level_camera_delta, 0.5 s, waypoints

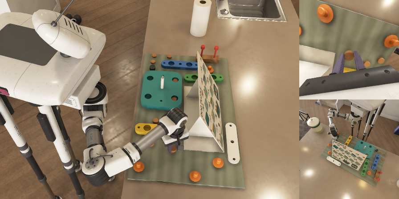R 117 1134 690, 0 100 0, -92 0 -40, 29. Base. Camera 1226, 1 76 65, 100 -1 0

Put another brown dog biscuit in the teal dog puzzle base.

R435485672501509500497
